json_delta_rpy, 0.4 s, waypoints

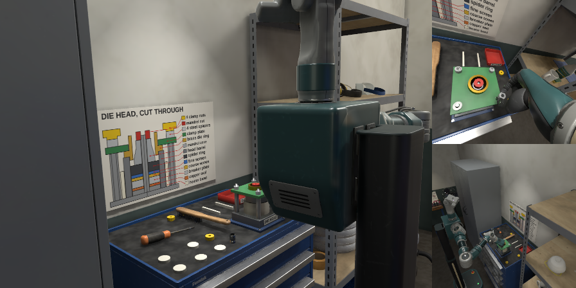R 408 -382 171, 10 14 -98, 80 -59 -1, 3, tips 15 35 124, 16 62 125, 7 45 63, -10 43 56, -22 41 51. Base. Camera -296 634 496, 69 -70 -16, -72 -70 -4

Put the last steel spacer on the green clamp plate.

{"arm": {"position": {"x": 1.7, "y": -0.2, "z": -4.5}, "rotation": {"roll": -0.1, "pitch": 0.0, "yaw": -0.1}, "grip": 0.00, "thumb": {"thumb_x": 0.7, "thumb_y": 9.9, "thumb_z": -3.8}, "index": {"index_x": 1.5, "index_y": -10.8, "index_z": -3.2}, "middle": {"middle_x": 0.0, "middle_y": 0.0, "middle_z": 0.3}, "ring": {"ring_x": -0.1, "ring_y": 0.3, "ring_z": -0.3}, "little": {"little_x": 0.7, "little_y": -0.7, "little_z": 0.2}}, "base": {"forward": -0.1, "left": -0.1, "turn_left": 0.0}}
